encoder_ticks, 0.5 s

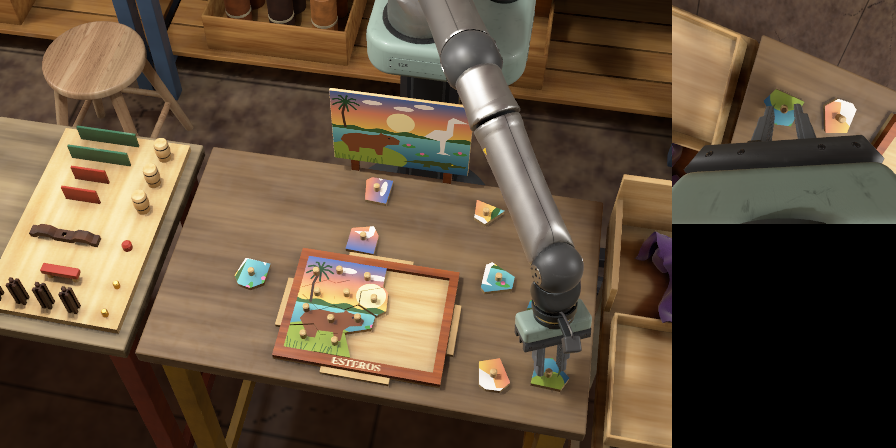R joints -19 73 20 42 -23 53 8, 733 337 41, 22 10 -97, 44 -90 0, 28. Torso joints 589. Base. Camera 1502 222 1480, -55 -17 -81, -22 97 -5
1832,2880,2276,2529,1783,2653,2144,28,589,0,0,2048

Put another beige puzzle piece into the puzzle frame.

1831,2889,2275,2520,1783,2652,2141,28,589,0,0,2048
